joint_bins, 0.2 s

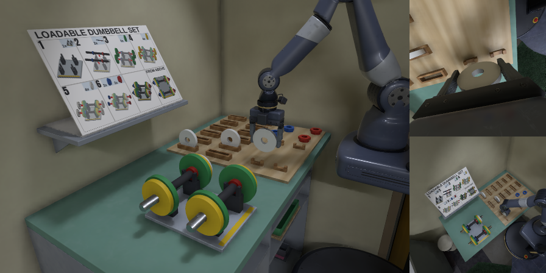R joints -25 36 104 0 41 115, 390 160 111, 0 0 -100, -100 0 0, 89. Torso joints 550. Base. Camera 25 1067 517, 53 -76 -37, -83 -56 -3

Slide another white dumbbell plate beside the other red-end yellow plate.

113 133 124 128 127 143 183 128 128 128 128
